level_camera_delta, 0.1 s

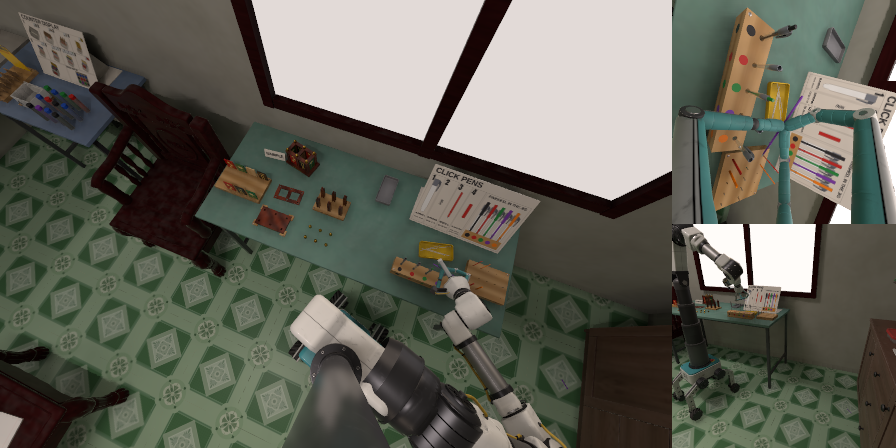R 403 1109 257, 0 76 65, 49 -57 66, 0, tips 0 -6 167, 5 4 168, -6 4 167. Base. Head 39 69. Camera 2039, 0 93 36, 100 0 0

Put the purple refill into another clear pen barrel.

R502476500513509512499t500502499i497498498m502498498 B500500500
